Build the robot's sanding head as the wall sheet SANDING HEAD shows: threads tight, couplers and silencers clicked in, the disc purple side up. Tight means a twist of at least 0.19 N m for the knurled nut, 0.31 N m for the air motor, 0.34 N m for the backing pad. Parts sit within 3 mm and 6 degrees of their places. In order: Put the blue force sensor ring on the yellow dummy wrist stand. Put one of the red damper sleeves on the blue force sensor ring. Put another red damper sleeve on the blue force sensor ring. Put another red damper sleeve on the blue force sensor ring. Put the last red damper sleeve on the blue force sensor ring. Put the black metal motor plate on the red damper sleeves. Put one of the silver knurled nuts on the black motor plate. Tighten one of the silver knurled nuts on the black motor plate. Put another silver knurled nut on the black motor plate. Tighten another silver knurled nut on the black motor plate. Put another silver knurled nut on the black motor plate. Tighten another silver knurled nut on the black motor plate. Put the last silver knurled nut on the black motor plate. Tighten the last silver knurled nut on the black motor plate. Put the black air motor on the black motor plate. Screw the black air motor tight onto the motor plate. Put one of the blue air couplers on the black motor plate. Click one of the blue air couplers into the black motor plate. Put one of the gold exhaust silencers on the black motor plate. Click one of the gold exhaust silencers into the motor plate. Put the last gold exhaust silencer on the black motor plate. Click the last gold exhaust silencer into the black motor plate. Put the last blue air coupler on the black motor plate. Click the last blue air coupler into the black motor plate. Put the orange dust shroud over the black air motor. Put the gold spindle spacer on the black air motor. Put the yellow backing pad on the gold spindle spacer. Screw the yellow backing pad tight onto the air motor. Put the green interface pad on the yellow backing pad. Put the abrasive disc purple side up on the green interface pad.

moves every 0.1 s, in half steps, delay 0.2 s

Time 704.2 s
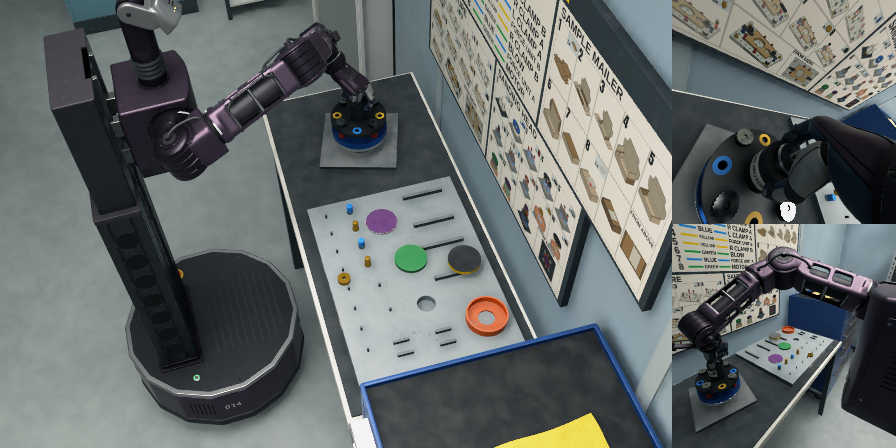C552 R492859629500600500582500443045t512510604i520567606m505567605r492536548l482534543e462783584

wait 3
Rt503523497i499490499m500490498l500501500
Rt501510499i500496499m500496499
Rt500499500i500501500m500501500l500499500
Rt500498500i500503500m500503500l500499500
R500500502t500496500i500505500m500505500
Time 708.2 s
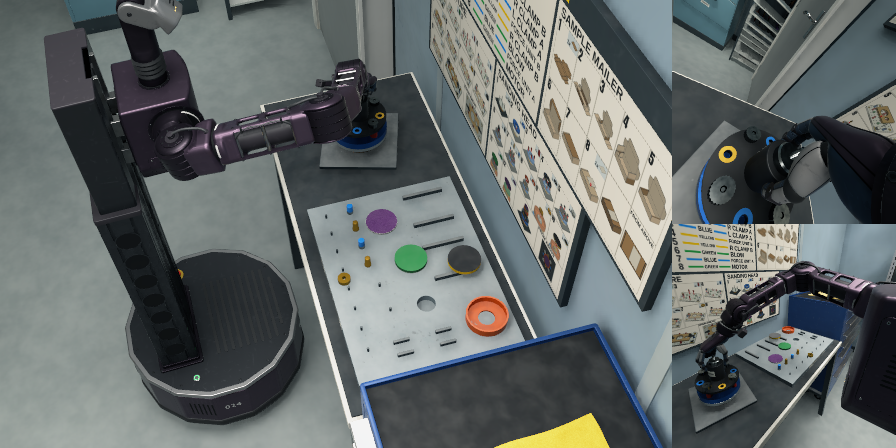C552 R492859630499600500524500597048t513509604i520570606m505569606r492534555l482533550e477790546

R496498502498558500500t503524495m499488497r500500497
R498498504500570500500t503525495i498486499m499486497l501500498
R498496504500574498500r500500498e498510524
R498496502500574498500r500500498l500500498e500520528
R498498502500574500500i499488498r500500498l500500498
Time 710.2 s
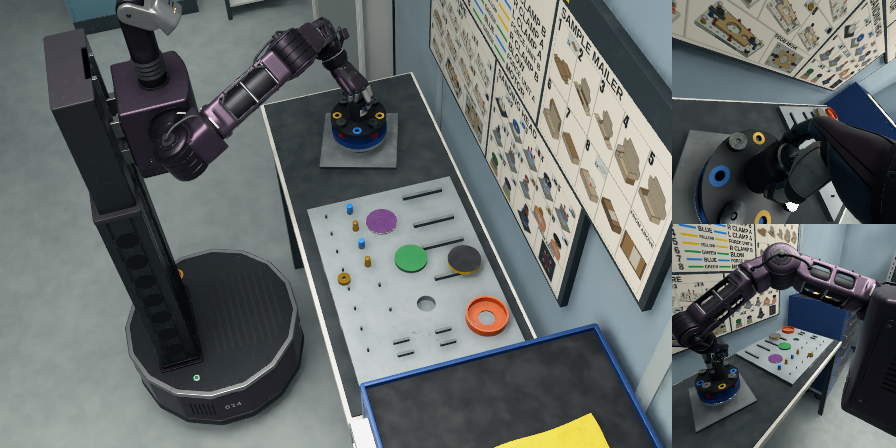C552 R492859629500600500575501434045t510510605i520567605m505567605r491535547l482535543e459783587

Rt506519497i499493499m500492498
Rt502506500i500498500m500498500
Rt500499500i500501500m500501500
Rt500497500i500503500m500503500
R500498502t501495500i500506500m500505500r500500501
Rt502494500i500507500m500508500r500498502l500499503
Rt502496500m500506500r500498505
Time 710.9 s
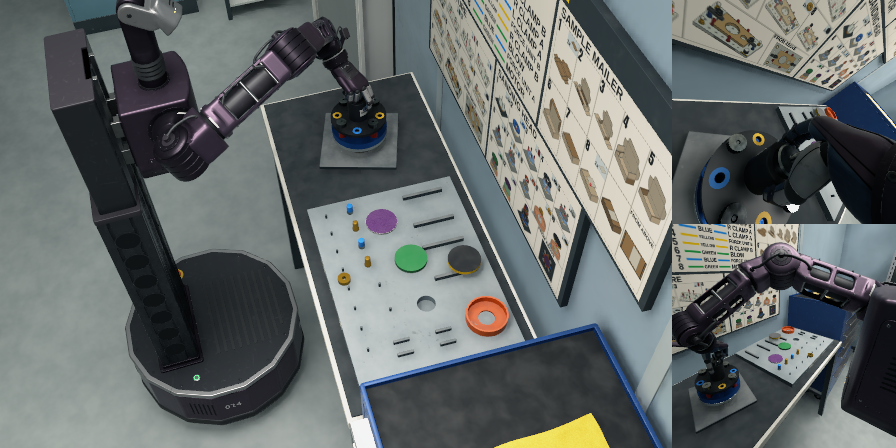C552 R492859629500600500575500433051t510506604i520569605m505569605r492536547l482535543e459783588

Rt502499500m500503500l501498503
R498500500500496500500l501498503
R498500500500480500500t501501500r500500502e513496483
R498500500500458500500e529498462
R498500498500432500500r500500502l500500501e545504436
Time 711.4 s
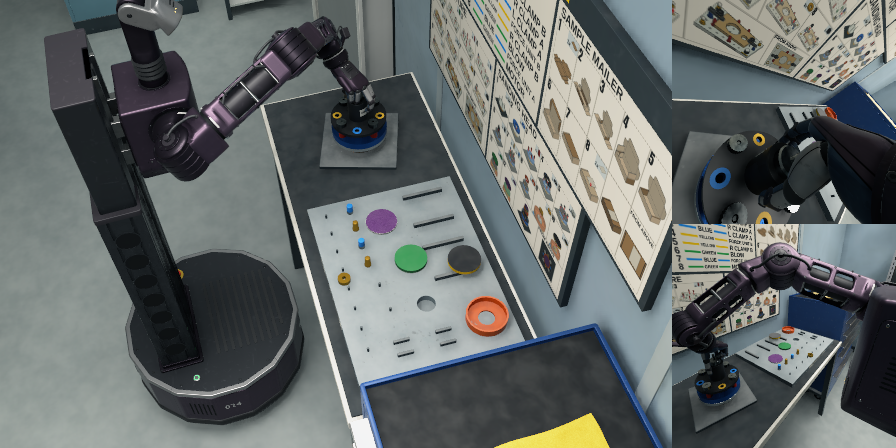C552 R492859630500600500576500435061t512502604i520575605m505576605r492534552l482532548e460782587

R498500500500414500500e555516414
R498498500502404500500r500500502e554522406
R498500500502402500500l500501501e541510411
R498500500500402500500e531502418
R496500502500402500500e529516416
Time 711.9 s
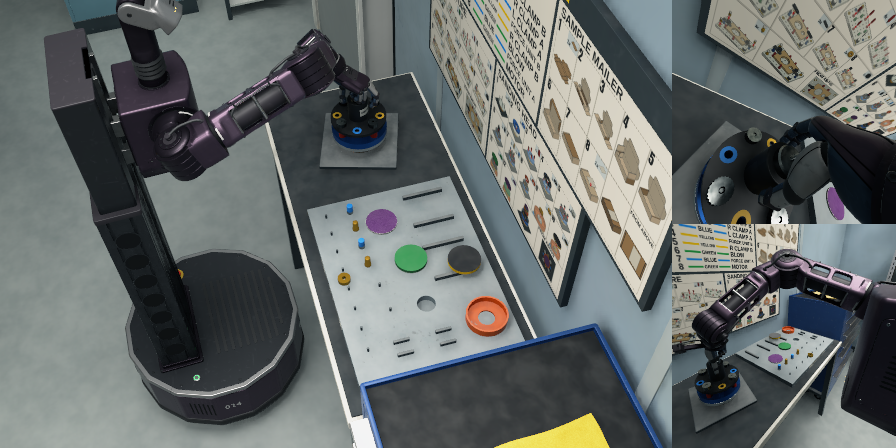C552 R492859629500600500600500497061t513502604i520575605m505576605r492533555l482532549e471785567

R498500500500404500500e525522418
R498500498502404502500e516514431
R498500498500406502500
R498500500500412502500
R500498502502426500500
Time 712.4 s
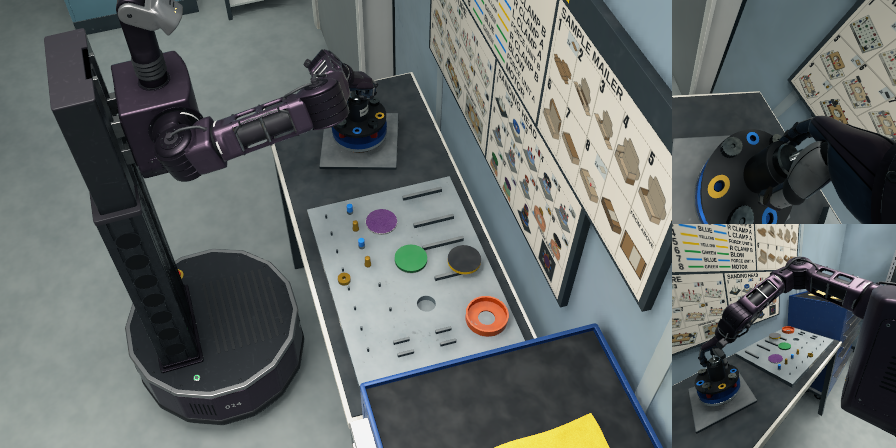C552 R492859629499600499568501574061t513502604i520575605m505576605r492533555l482533550e476788549

R502498502504442500500
R500500502502466500500
hold
hold
hold
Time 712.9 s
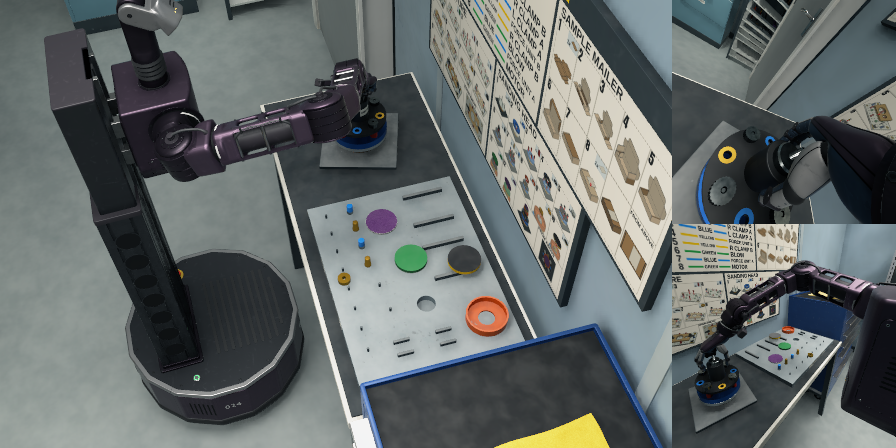C552 R492859630500600500524500597061t513502604i520575605m505576605r492533555l482533550e477791546

Rt500505500i500494500m500495500
hold
Rt500505500i500494500m500495500
Rt500505500i500494500m500495500
Rt500505500i499500500m500495500
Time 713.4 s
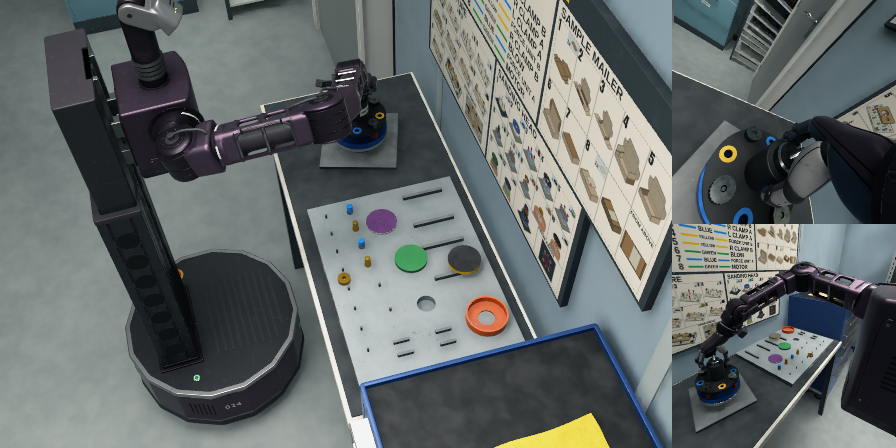C552 R492859630500600500524500597051t513507604i520570605m505571605r492533555l482533550e477791546

Rt499500500m500495500
R498498500500506500500t500508500i499495500m500497500
R498498500500520500500t501517498i499490499m500493498r500500498l500500498
R498500500498538500500t502525495i499486498m500489497
R496500500498556500500m500488497r500500497l501500498
R498498502500568500500t503524495i499485498m500487497l501501498
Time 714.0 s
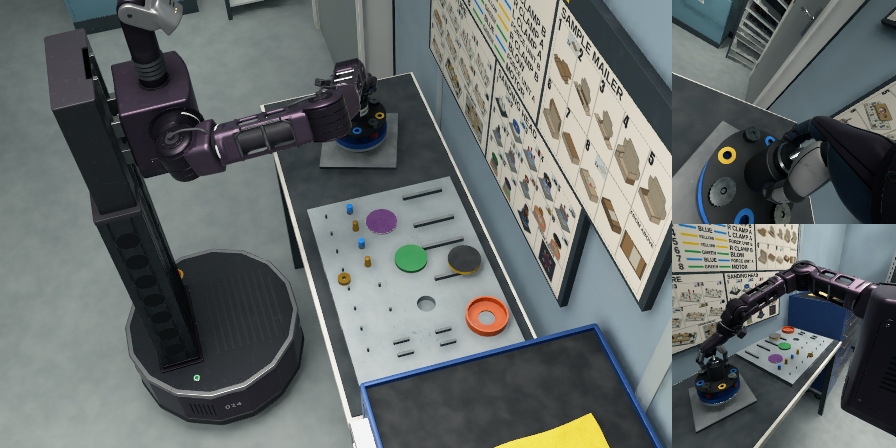C552 R492859630499600500533500595046t512510605i520569605m505568605r492533554l482533549e476787547

R498498502502572498500r500500498e498504524
R498498502500574498500t503524495r500500498l500500498e502520526
R498498502500574500500
R498500502500574500500t503525495i498487498m499488497r500500498l500500498
R498500502500574500500e485494557
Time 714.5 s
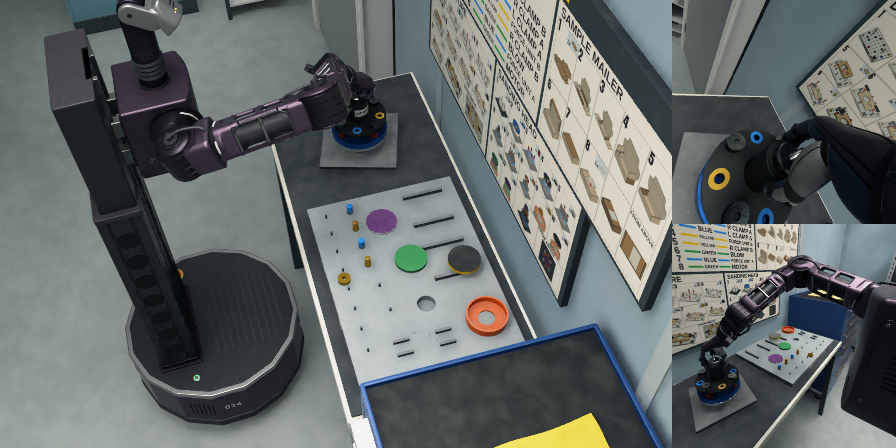C552 R492859629500600500580500560045t512510604i521568605m506567605r492533551l483533546e476788554

R498498502500574500500r500501498l500501498e481490563
R500500502500574500500e474482570
R500500502500572500500e477496564
R500500502498574500500e475504562
R500500502498574500500t505526495r500501499l500501499e464494567
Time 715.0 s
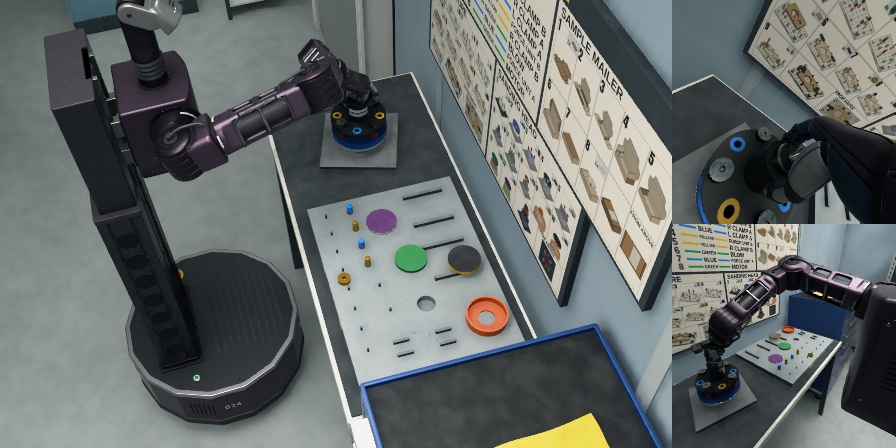C552 R492859629500600501600500500045t511510604i520567605m505567605r492534549l482534543e471786569

R500500502500574500500e452478574
R500500502500568500500e450478570
R502500502500554500500e457486557
R502500502500536500500r499501499e471494538
hold
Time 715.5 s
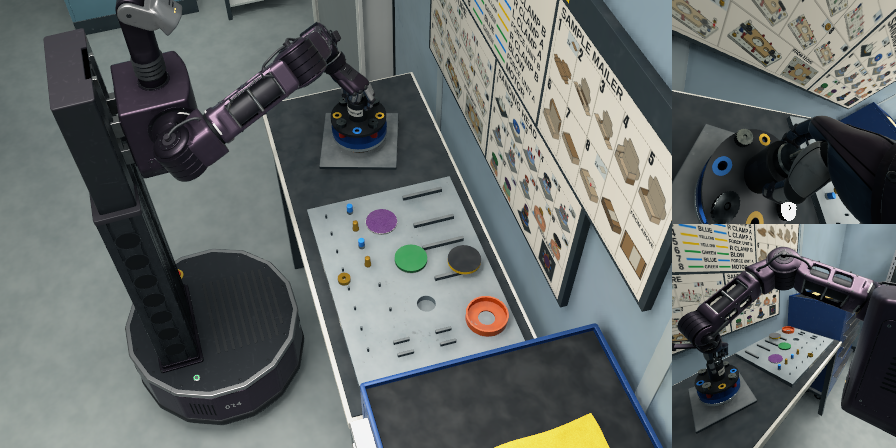C552 R492859629500600500582500442045t511510604i520567605m505567605r492535548l482535542e461783585

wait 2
Rt503515499i500493500m500494499
Rt500501500i500499500m500499500
Rt500498500i500502500m500502500
R500500502t500497500i500504500m500504500
Rt501493500i500509500m500508500r500500501l500500501
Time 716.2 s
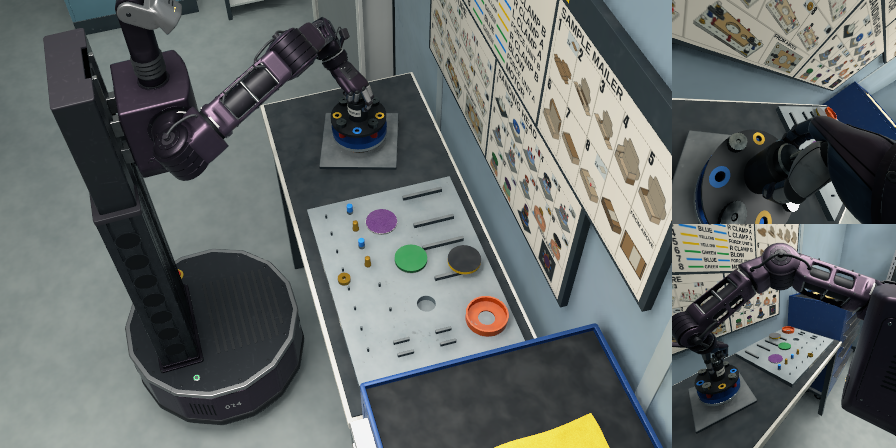C552 R492859629500600500575500434047t511508605i520568605m505567605r491536547l482535542e459783587

Rt502494500i500506500r500499503l500499503
Rt502497500l501498505
Rt501500500r500499505l500499503
R498498500500492500500t500501500l501498503
R498500500500474500500t500501500m501500500r500500503l501499503e516496477
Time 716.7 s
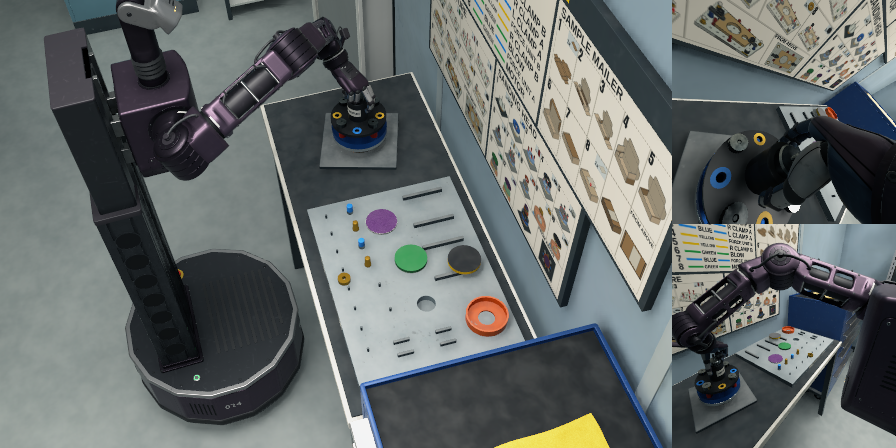C552 R492859630500600500575500434061t512502605i520576605m505576605r491535550l482534546e459783588

R498500500500450500500e532500454
R498500500500426500500r500500502l500500501e548510430
R498498500500410500500l500500501e558520410
R500498500502404500500e552518408
R500498500502404500500r500499501e537506415
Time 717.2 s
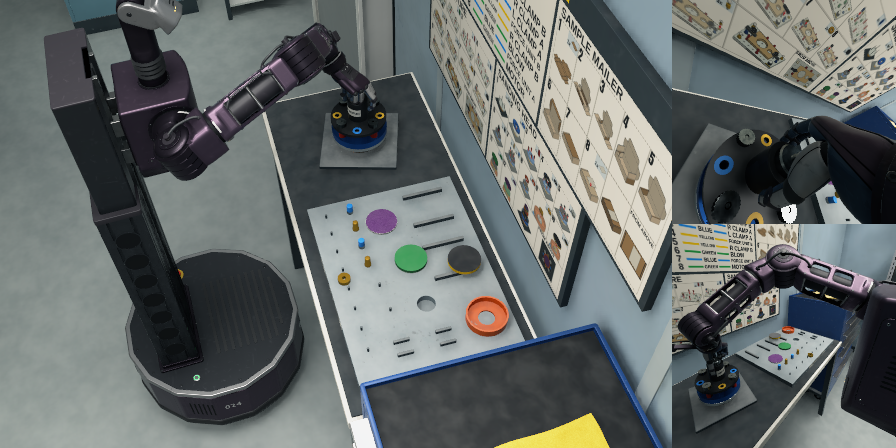C552 R492859630500600500595500469061t512502605i520576605m506576605r491534554l482533549e468784575

R498500500500402500500e529506418
R496498500500402500500e527518416
R496500500500402500500
R498500500502404500500
R498502500500408502500
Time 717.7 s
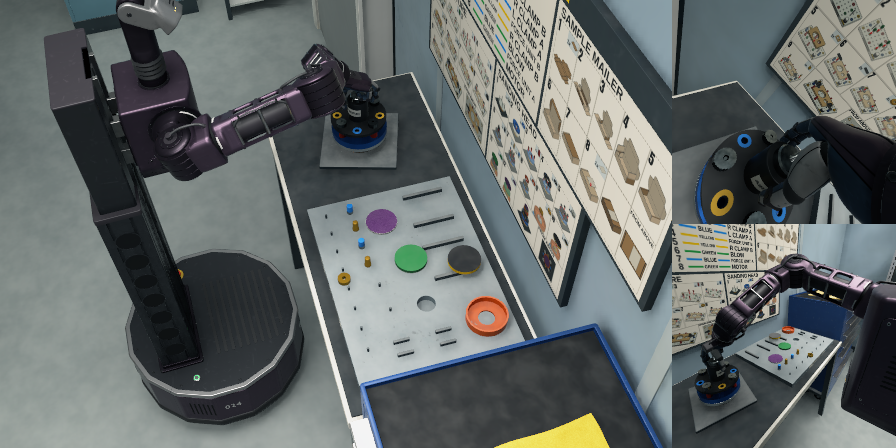C552 R492859630500600499586500551061t512502605i520576605m506576605r491533556l482533550e475787554

R498500500500416502500
R500498502502430500500
R502498502504450500500
R500498502502472500500
hold
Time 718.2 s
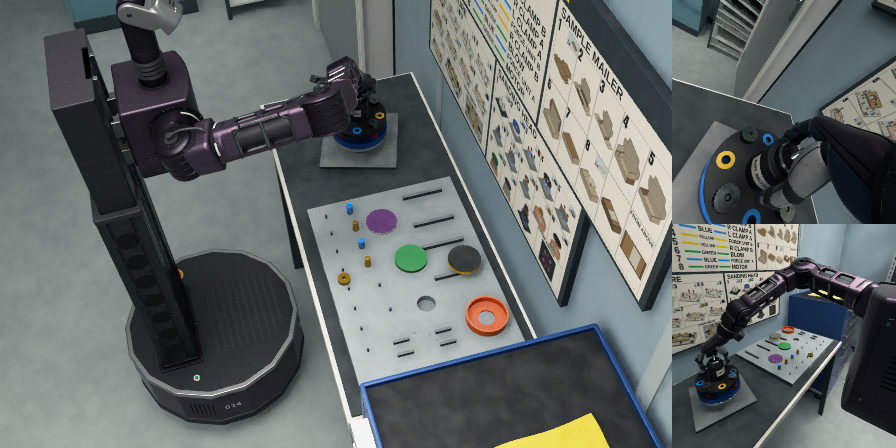C552 R492859630500600500531500595061t512502605i520576605m506576605r491533556l482533550e477789546

hold
hold
Rt500505500i500495500m500495500
hold
Ri500495500m500495500
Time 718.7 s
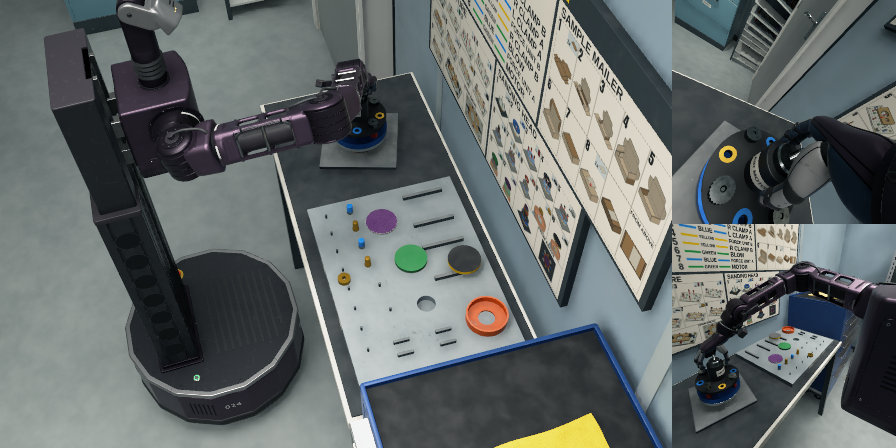C552 R492859630500600500523500597058t512503605i520574605m506574605r491533556l482533550e477791546

Rt500504500i500495500m500495500
Rt500504500i500495500m500495500
Rt500504500i500499500m499500500
R498500500500504500500t500505500i500497500m500497500
R498500500500518500500t501515498i499493499m500493498r500500498l500500498
R498500500498534500500t502523496i499488499m500488497
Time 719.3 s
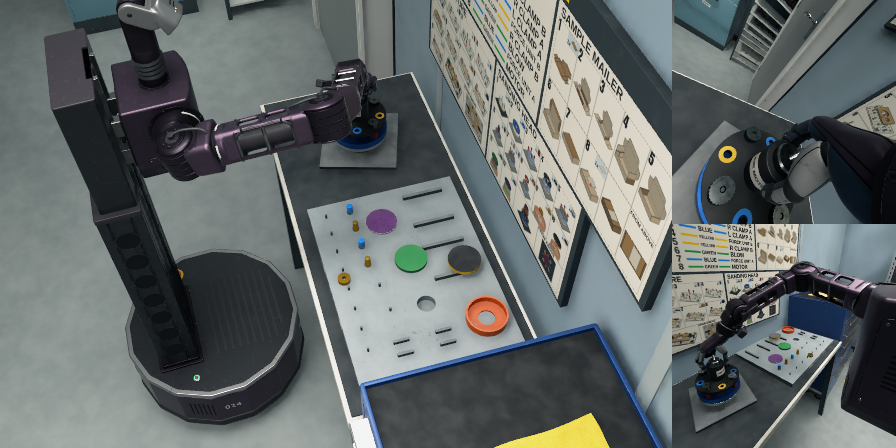C552 R492859630500600500524500597048t512508605i520569605m505569605r491533556l482533550e477791546

R496500500498552500500t502523496i499487499m499488497r500500497l501500498
R498500502498566500500t502524495i498485498m499486497l501500498
R498500502500574500500m500486497r500500498
R500500502502574500500t503524495r500500498l500500498e502520524
R500500502502574500500t503525495r500500498l500500498e502522530
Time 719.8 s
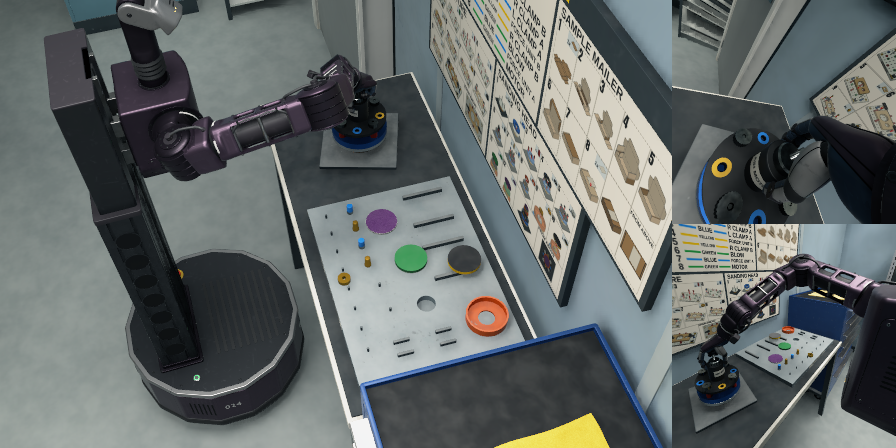C552 R492859630499600499565501576045t512510604i520568605m505567605r491533552l483533547e475785551

R500500500500574500500e494512544
R500500500498574500500t508526495i498488498m499488497r500501498l500501498e487498555
R498498502498576500500e483492563
R496498504500576500500t513526495i498488498r500501498e474482570
R495498508500574500500t515525495i498488498r500501498l500501499
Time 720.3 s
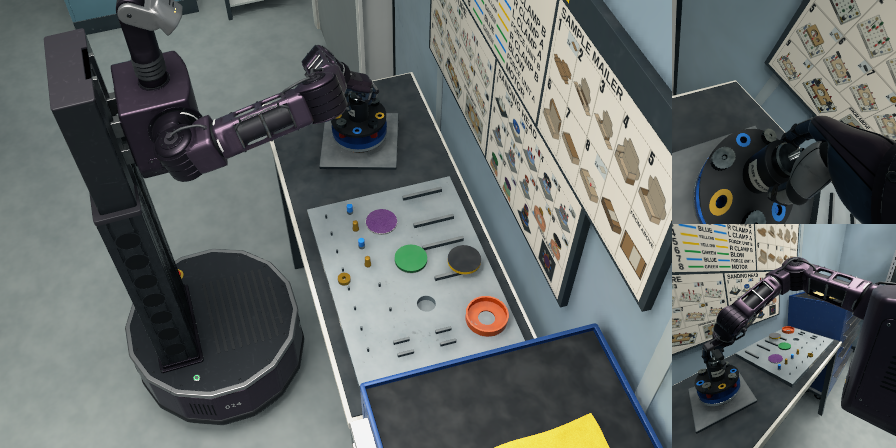C552 R493859629499600500598501522042t504511604i521566605m505564605r492534549l482533544e474788561

R495498510500574500500t518524495i497487498m500493498
R495498512500574500500t521523495m500494499r500501499e466494569
R497498516500574500500t513521497i499490499m500494499r500501499l500501500e451478580
R499496518500570500500e445476580
R501496518502558500500e453486564
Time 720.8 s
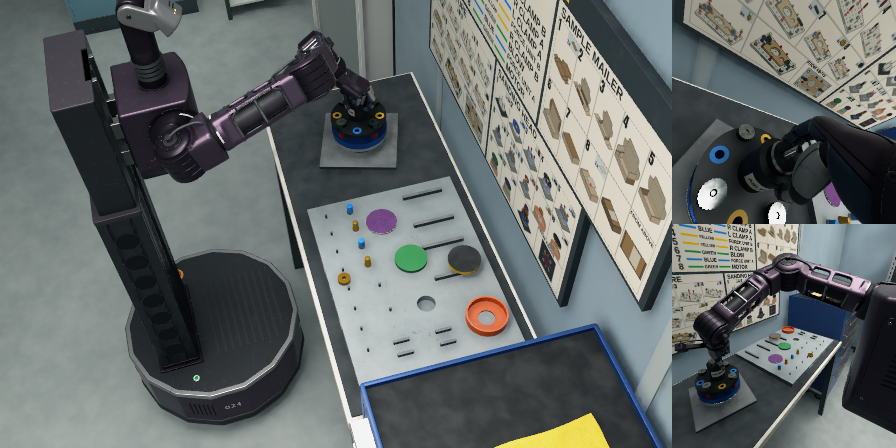C552 R492859627500600500591500460031t498518602i519564605m505559604r492535547l482535543e466785578

R501496516502542500500t517521496i499484497m500488497e466494545
R503496514502524500500e480498526
hold
hold
hold
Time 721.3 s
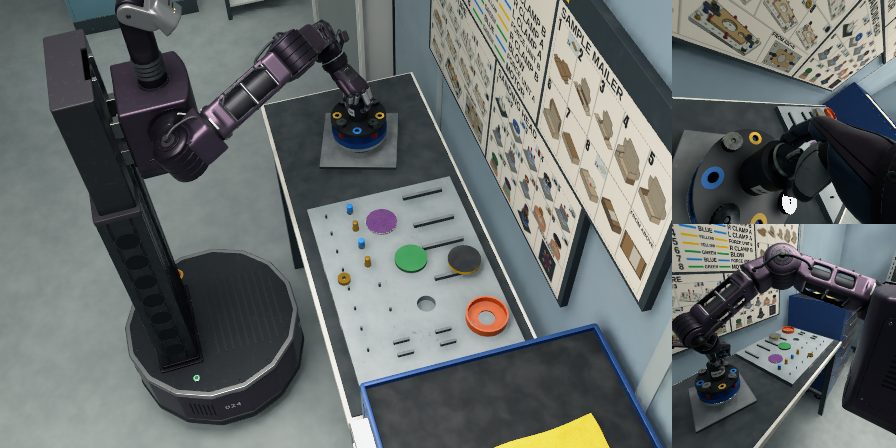C552 R492859627501600500575499433025t493524600i522562605m506560605r492536547l482535543e459783587

Rt513512499i498490498m499492498
Rt503503501i499498500m500498500
Rt500498500i500502500m500501500
Rt501496500i500503500m501503500
Rt504491501i500506499m501505499r500500501l500500501
Rt510481503i499515499m500515499r500500503l500498502
Rt519480504m500516499r500499503l500499502
